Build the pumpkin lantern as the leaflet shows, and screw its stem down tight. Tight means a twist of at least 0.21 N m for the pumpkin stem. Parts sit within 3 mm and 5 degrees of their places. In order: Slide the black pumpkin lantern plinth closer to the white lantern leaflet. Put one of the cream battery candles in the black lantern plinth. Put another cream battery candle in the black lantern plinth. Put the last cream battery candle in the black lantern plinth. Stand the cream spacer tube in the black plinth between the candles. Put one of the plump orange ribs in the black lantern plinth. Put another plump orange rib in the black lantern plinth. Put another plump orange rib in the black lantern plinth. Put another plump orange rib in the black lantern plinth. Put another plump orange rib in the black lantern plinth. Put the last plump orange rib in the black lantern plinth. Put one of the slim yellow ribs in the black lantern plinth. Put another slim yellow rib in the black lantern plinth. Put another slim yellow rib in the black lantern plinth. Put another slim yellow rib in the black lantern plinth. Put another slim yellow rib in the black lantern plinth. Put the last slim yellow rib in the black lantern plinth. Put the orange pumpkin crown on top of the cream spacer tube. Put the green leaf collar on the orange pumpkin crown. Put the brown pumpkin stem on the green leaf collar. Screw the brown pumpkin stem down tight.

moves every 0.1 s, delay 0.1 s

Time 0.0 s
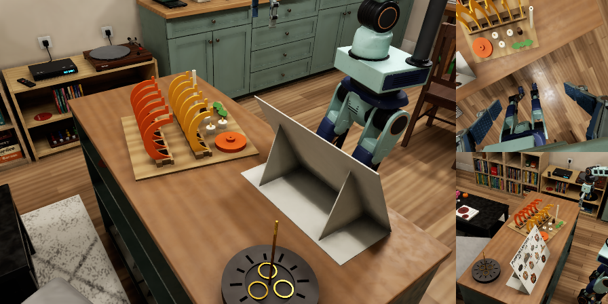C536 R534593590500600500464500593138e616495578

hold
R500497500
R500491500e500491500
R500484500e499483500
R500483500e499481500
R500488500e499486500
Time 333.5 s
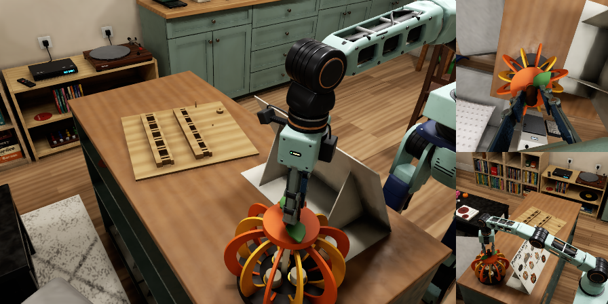C536 R533620377500600501536500593038e608546422

R500500500499443500500
R500500500500443500500
R500500501500443501500
R500500500500443501500
R500499500500444500500
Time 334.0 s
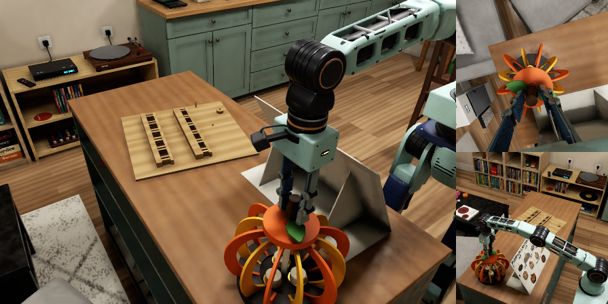C536 R533620377499600500436499577038e607545423

R500500500500444500500
R500501500499445500500
R501500500499444500500
R500500501500444501500
R500500500500443501500
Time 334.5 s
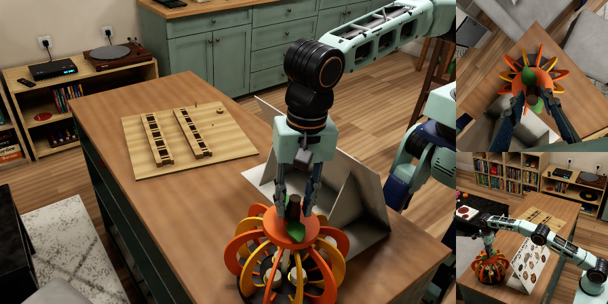C536 R533620377500600499401500483038e605544426

R500499500500443500500
R500500500500444500500
R500501500500443501500
R500500500499452501461
R500499500500474500500
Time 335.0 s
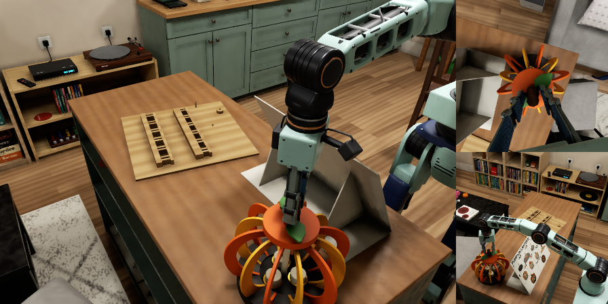C536 R533620377500600500466500406038e604545428

hold
hold
hold
hold
hold
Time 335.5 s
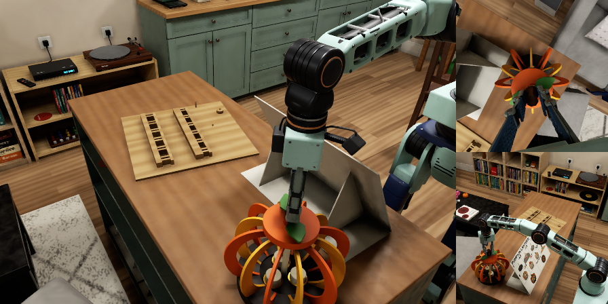C536 R533620376500600500479500402027e604546428

hold
R501500502500524500500
R501500501500548499500
R501501501500556499500
R501501501500558499500
R501501501501558499500
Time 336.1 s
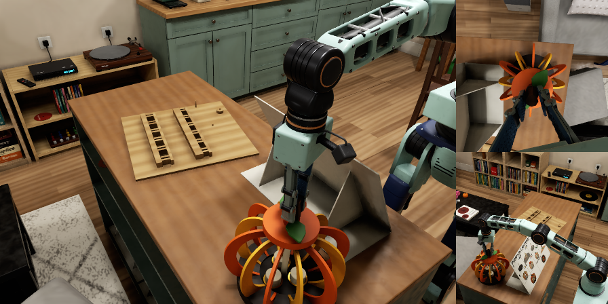C536 R532620376500600499431499428027e604545427

R501501501501558499500
R501501501501558499500
R501501502501558499500e506501493
R501501501500556499500
R501501501500556499500
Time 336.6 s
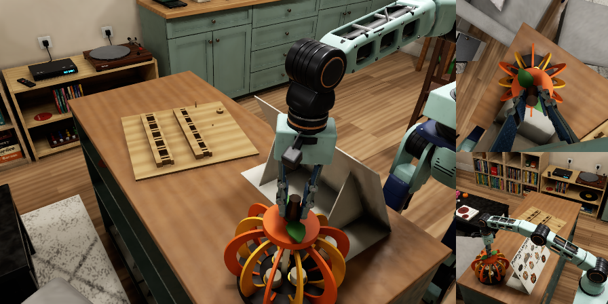C536 R532620376499600499403499526027e607544425

R501501501500556498500
R501501501500558498500
R501501501500557499500
R502501501500557499500
R501501501500556499500
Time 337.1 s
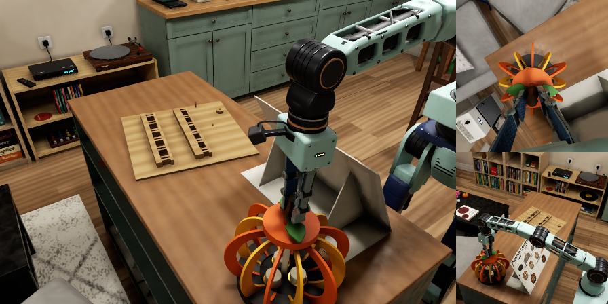C536 R532620376499600500476500597027e608545422

R501501501500558499500
R501501501500558499500
R502501501500557499500
R502501501500556499500
R502501501500556499500
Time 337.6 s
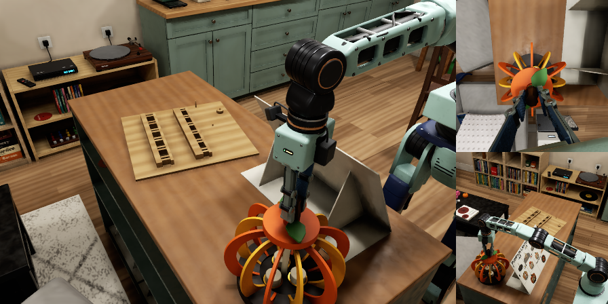C536 R532620376499600500573500568027e609546421

R501501501500558499500
R502501501500557499500
R502501501501557498500
R501501501501554498500
R501501501500545499500
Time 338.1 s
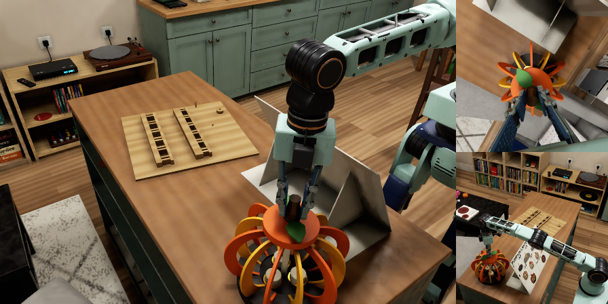C536 R532620376499600500595501470027e610547419

R501501501500536499500
R501501501500530499500
R501502501500526499500e503505494
R501501501500516499500
hold
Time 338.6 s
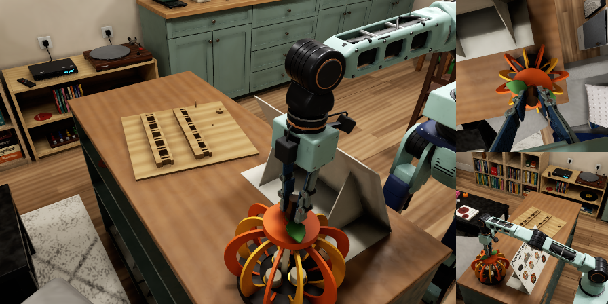C536 R532620376500600500555500417027e611548417

hold
R501501501500499499515
R501501501500499499511
R501501501
hold
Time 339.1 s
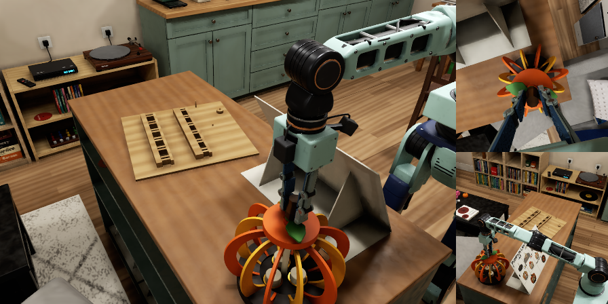C536 R533620377500600500551500414037e611549417

hold
R500500499500485500500
R500500500500461500500
R500500500499446501500
R500500500499443501500
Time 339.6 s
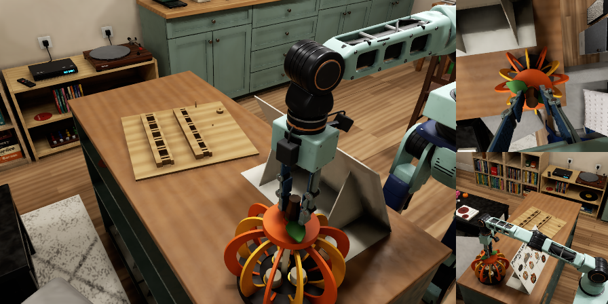C536 R533621377501600500573500431039e610549417

R500500500500441500500
R499500500500441500500
R500500500500441500500
R501499500500442501500
R500499500499442501500e500496500
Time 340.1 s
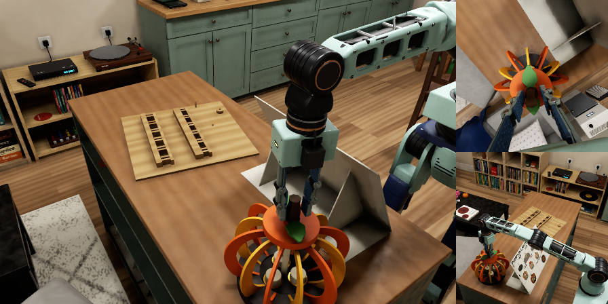C536 R533621377501600501595499532038e609548419

R500500500499442500500
R500501500500442500500
R500500500500441500500
R500500500500441500500
R500500501500443501500
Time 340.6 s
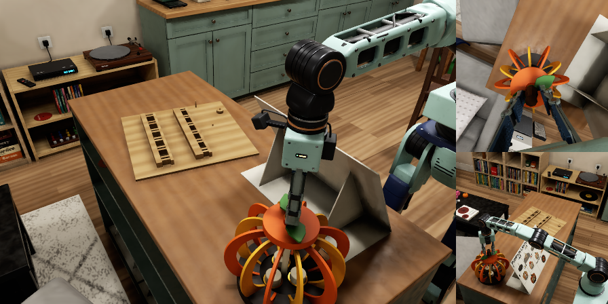C536 R533620377500600500515500599038e609546420

R500500500499443501500
R500500499499441500500
R500500500500441500500
R500500501500443501461
R501499500500456501500
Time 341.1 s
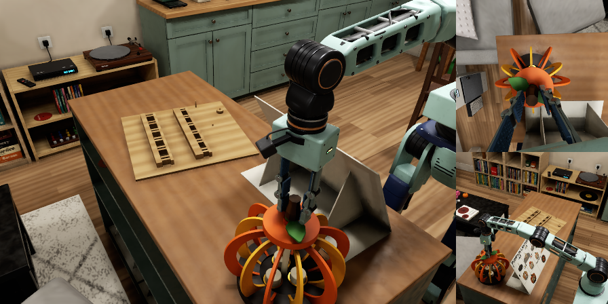C536 R533621377500600500420500560038e608545423

R500500500500480500500
hold
hold
hold
R501501499500520500500
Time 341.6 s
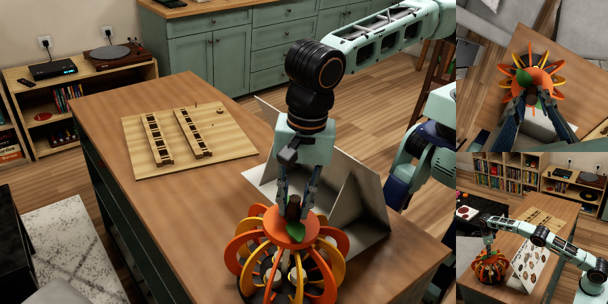C536 R533620377499600500403500524028e607544424

R501501499500540499500
R501501499500551499500
R500501499500554499500
R500501500500555499500
R500501500500557499500
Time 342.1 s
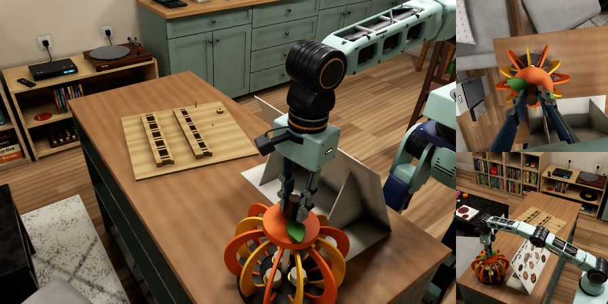C536 R533620377499600500440500580028e608545422

R500501500500557500500e503503492
R499501501500557500500
R499501501501556499500
R499501501501557499500
R500501502501556500500
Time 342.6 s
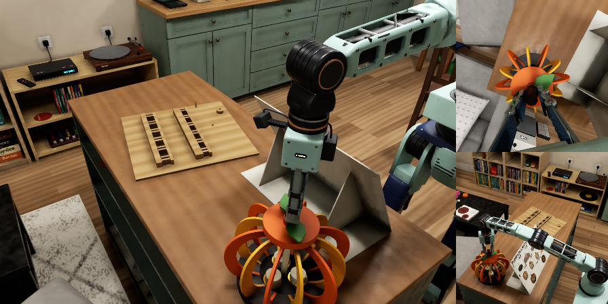C536 R533620376500600500541500591028e609547420

R500501502501555500500
R500501503501551499500
R500501503501543499500
R501501503501536499500
R501501503501531499500
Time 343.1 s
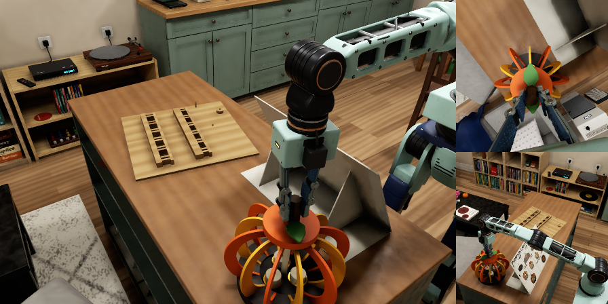C536 R533620376500600500598500520028e610548418

R501501503501526499500
R501501503501521499500
R502501503500514499500
R502501503500508499500
R502501503501506499500
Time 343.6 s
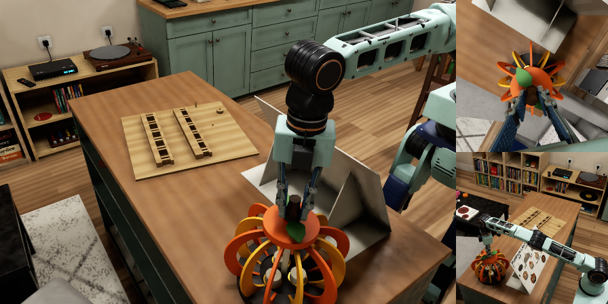C536 R532620376500600500598500478028e610548418

R501501503501505499500
R501501503501505499500
R502501503501505499500
hold
hold
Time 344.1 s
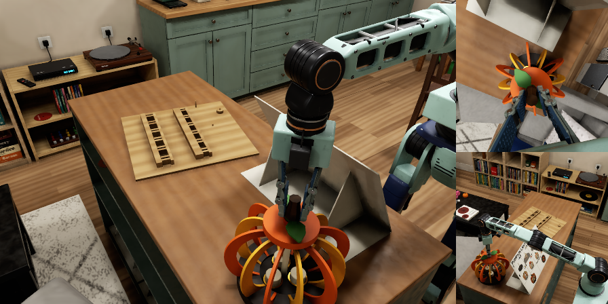C536 R532620376500600500595500470028e610548418

hold
R500500500500500500500
hold
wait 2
R500500500
hold
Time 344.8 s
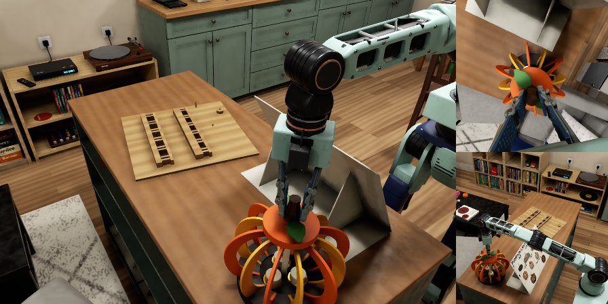C536 R532620376500600500595500469028e610549418

hold
hold
R500500500500500500515
R500500500500500500512
hold
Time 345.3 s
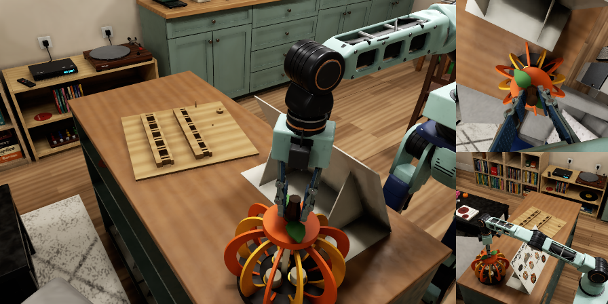C536 R532620376500600500595500469035e610549418

hold
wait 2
R501492501500501499500
R502484502
R501478502
R502477502501500500540
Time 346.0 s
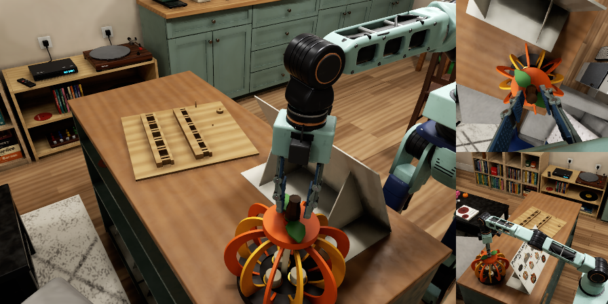C536 R533617376501600500595499469040e609548419

R505478504
R510478507
R518476511
R524475515
R529480518
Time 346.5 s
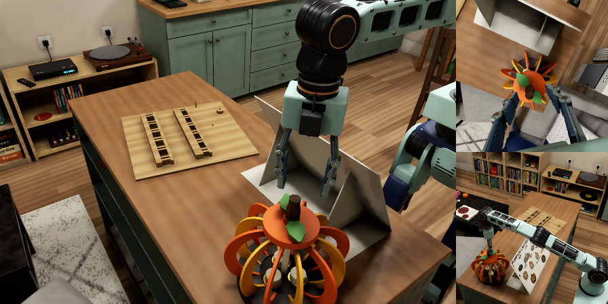C536 R537605379501600500595500469074e615537419

R532487520
R535490522
R537490524
R530492520
R520495514
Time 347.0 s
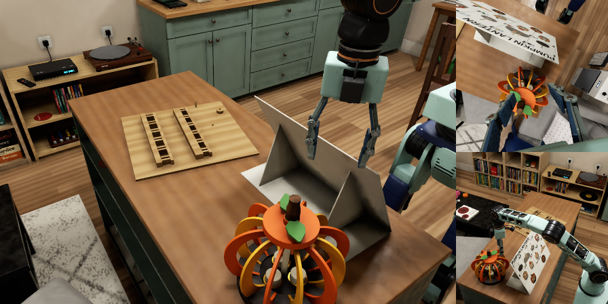C536 R555597391500600500595500469080e635513423

R509498507
hold
hold
hold
R500500500500500500500
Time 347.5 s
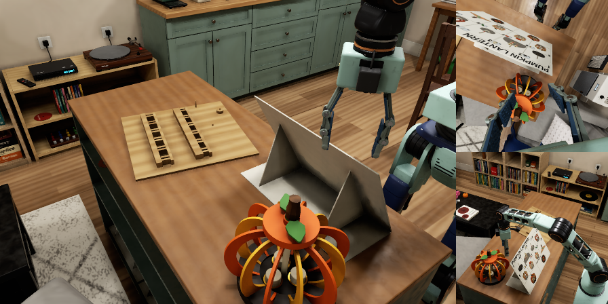C536 R560596394500600500595500469080e640509425

hold
hold
hold
hold
hold
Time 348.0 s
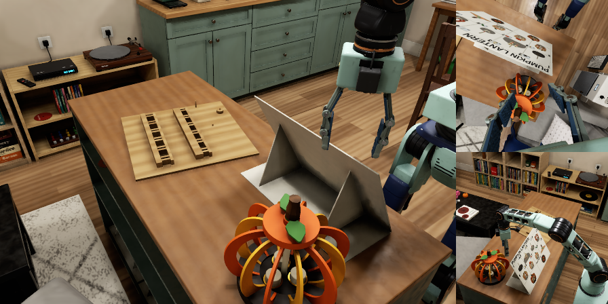C536 R560596394500600500595500469080e640509425

hold
hold
hold
hold
hold
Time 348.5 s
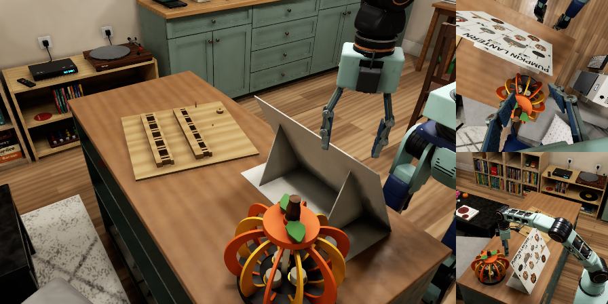C536 R560596394500600500595500469080e640509425

done
